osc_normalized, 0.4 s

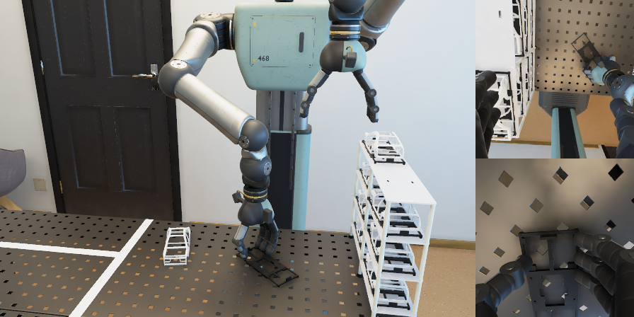R 537 -35 23, 0 0 -100, -72 70 0, 45, tips 0 -34 145, 23 29 147, 0 29 147, -23 29 147. L 585 144 404, 0 0 -100, 0 -100 0, 125, tips 0 72 145, 23 -70 147, 0 -70 147, -23 -70 147. Camera 1452 57 594, -93 -14 -33, -15 99 0

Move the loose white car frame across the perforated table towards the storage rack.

[-0.001, 0.004, 0.024, 0.000, 0.000, 0.000, -0.43, 0.000, -0.134, 0.006, 0.000, 0.115, -0.006, 0.000, 0.121, -0.006, 0.000, 0.117, -0.004, 0.000, 0.000, 0.000, 0.000, 0.000, 0.000, -0.52, 0.000, -0.067, 0.003, 0.000, 0.084, 0.002, 0.000, 0.084, 0.002, 0.000, 0.084, 0.002]
